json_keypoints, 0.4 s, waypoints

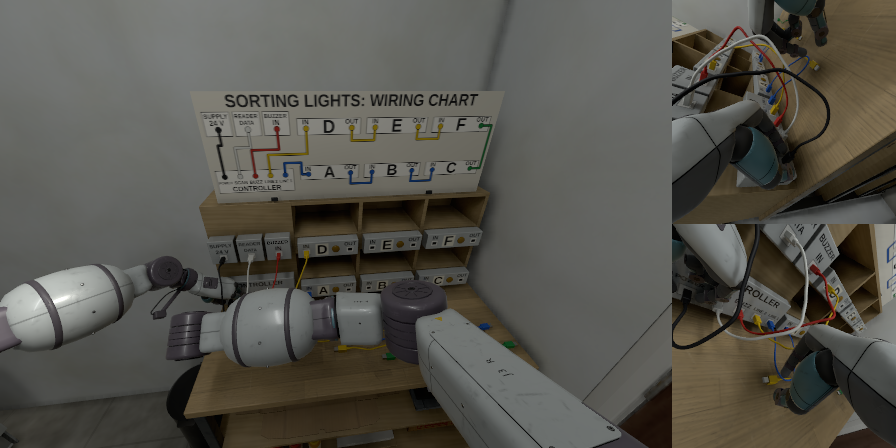R 618 199 63, 10 -23 -97, 83 -52 21, 11, tips 22 36 153, 23 80 155, 8 55 93. L 771 365 61, 46 8 -88, -17 98 -1, 11, tips 22 -36 153, 24 -80 155, 9 -55 92. Base. Head 0 29. Camera 157 0 694, 88 0 -48, 0 -100 0
{"right": {"points": [606.5, 227.2, 178.9, 605.6, 207.4, 59.5, 631.4, 191.3, 66.0], "thumb": [21.7, 35.8, 152.7], "index": [23.1, 80.0, 155.1], "middle": [8.2, 54.8, 93.1]}, "left": {"points": [715.5, 356.2, 166.6, 768.4, 380.4, 60.5, 773.7, 350.2, 60.7], "thumb": [21.7, -36.0, 153.4], "index": [23.5, -79.7, 154.7], "middle": [8.6, -54.6, 92.3]}, "base": [0.0, 0.0, 0.000], "head": [-0.001, 0.501]}

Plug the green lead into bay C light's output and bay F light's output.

{"right": {"points": [579.9, 211.4, 214.1, 578.3, 190.7, 94.9, 606.0, 177.2, 101.0], "thumb": [21.8, 35.1, 152.6], "index": [22.9, 80.2, 155.1], "middle": [8.2, 54.7, 92.9]}, "left": {"points": [706.0, 366.8, 191.0, 758.9, 391.0, 85.0, 764.2, 360.8, 85.1], "thumb": [21.6, -35.6, 153.3], "index": [23.4, -79.5, 154.7], "middle": [8.6, -54.6, 92.9]}}
